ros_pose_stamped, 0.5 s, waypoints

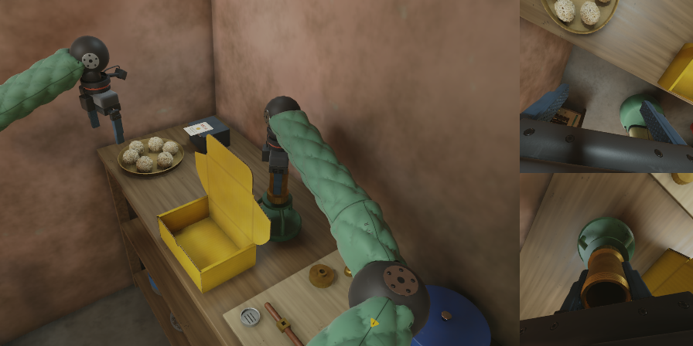R 885 199 146, 0 0 -100, -81 -58 0, 48. L 641 602 247, 0 0 -100, 0 -100 0, 110. Base. Camera 208 -313 804, 61 52 -59, 66 -75 3
right_pose: {position: {x: 0.8851, y: 0.1995, z: 0.1459}, orientation: {x: 0.889, y: -0.457, z: 0.000, w: 0.001}}
right_gripper: {position: 0.0483}
left_pose: {position: {x: 0.6412, y: 0.6019, z: 0.2472}, orientation: {x: 1.000, y: 0.000, z: -0.001, w: 0.001}}
left_gripper: {position: 0.1100}
base: {forward: 0.0000, left: 0.0000, turn_left: 0.000}

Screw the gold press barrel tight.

right_pose: {position: {x: 0.8852, y: 0.1995, z: 0.1447}, orientation: {x: 0.523, y: -0.852, z: 0.000, w: 0.001}}
right_gripper: {position: 0.0384}
left_pose: {position: {x: 0.6413, y: 0.6016, z: 0.2475}, orientation: {x: 1.000, y: 0.000, z: -0.002, w: 0.001}}
